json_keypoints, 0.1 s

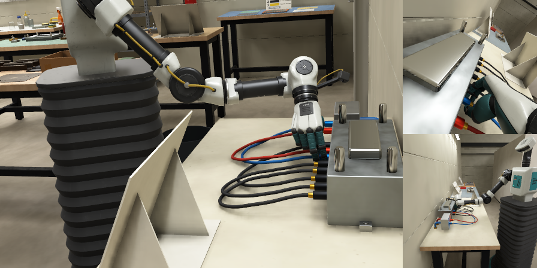R 508 -470 55, 16 -8 -98, -41 -91 1, 11, tips 13 34 123, 23 61 126, 5 58 125, -10 42 57, -22 41 52. Base. Camera 59 -1669 521, 12 95 -29, 98 -15 -9
{"arm": {"points": [489.4, -460.7, 173.2, 514.3, -455.8, 55.0, 501.8, -483.9, 55.2], "thumb": [12.5, 33.7, 123.5], "index": [23.4, 61.2, 125.8], "middle": [4.9, 57.5, 124.9], "ring": [-10.3, 41.6, 56.8], "little": [-21.7, 41.1, 51.6]}, "base": [0.0, 0.0, 0.000]}

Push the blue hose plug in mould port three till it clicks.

{"arm": {"points": [490.2, -460.4, 174.9, 514.8, -460.4, 57.0, 506.9, -478.8, 57.1], "thumb": [18.4, 59.0, 113.2], "index": [21.4, 45.2, 119.8], "middle": [5.1, 45.0, 118.7], "ring": [-10.6, 41.9, 56.5], "little": [-21.7, 42.1, 50.6]}, "base": [0.2, 0.0, 0.000]}
